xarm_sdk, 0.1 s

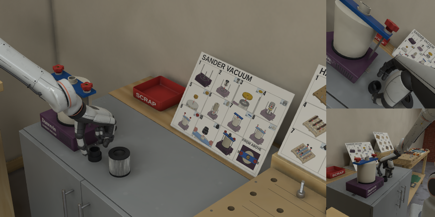R 414 -346 55, 0 0 -100, 99 -12 0, 57, tips 21 27 177, 34 106 178, 8 105 178, -14 57 84, -32 59 76. Base. Camera -686 -1413 1114, 70 50 -51, 59 -81 1
arm.set_servo_cartesian([414.0, -345.8, 54.8, -180.0, -0.2, 83.1])
arm.set_gripper_position(356)
arm.move_thumb(20.7, 26.8, 176.7)
arm.move_index(34.0, 105.5, 178.0)
arm.move_middle(8.2, 104.8, 177.9)
arm.move_ring(-13.8, 57.0, 84.5)
arm.move_little(-31.6, 58.8, 76.4)
base.move(0.0, 0.0, 0.0)

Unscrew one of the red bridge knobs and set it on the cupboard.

arm.set_servo_cartesian([414.9, -345.6, 104.3, -179.8, -0.3, 83.1])
arm.set_gripper_position(367)
arm.move_thumb(20.8, 26.2, 176.7)
arm.move_index(33.9, 105.7, 177.9)
arm.move_middle(8.9, 106.2, 177.9)
arm.move_ring(-13.9, 57.4, 88.2)
arm.move_little(-30.6, 56.1, 82.5)
base.move(-0.2, 0.2, 0.0)
